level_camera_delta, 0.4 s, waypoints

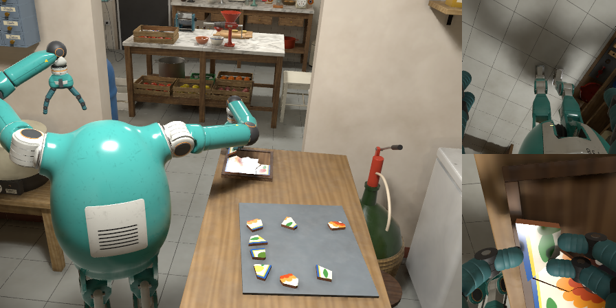R 47 945 1873, 0 100 0, 99 0 -13, 25, tips 0 -23 130, 12 24 132, -12 14 128. L -644 679 1656, 0 100 0, 95 0 33, 126, tips 0 75 145, 12 -74 147, -12 -74 147. Base. Camera 993, 2 46 89, 100 -4 0

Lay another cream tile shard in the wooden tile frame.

R501500500500500500485t500507497i500487494m500500500 L500500500500500500500 B498500499
